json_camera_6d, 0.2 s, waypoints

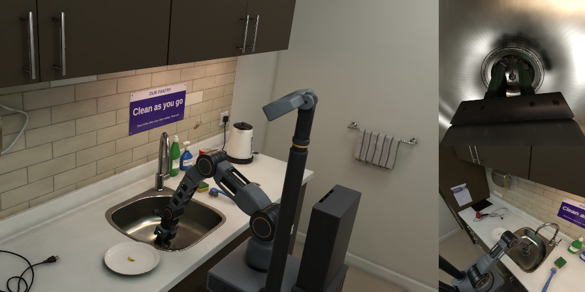R -263 435 1925, -33 80 49, 59 -22 77, 24. Camera 1888, 11 -93 -36
{"arm": {"position": [-0.263, 0.435, 1.925], "rotation": [-0.733, -0.549, 0.402, 0.593, -0.225, 0.773], "gripper": 0.024}}

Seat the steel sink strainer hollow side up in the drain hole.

{"arm": {"position": [-0.263, 0.435, 1.925], "rotation": [-0.732, -0.550, 0.402, 0.593, -0.225, 0.773], "gripper": 0.028}}
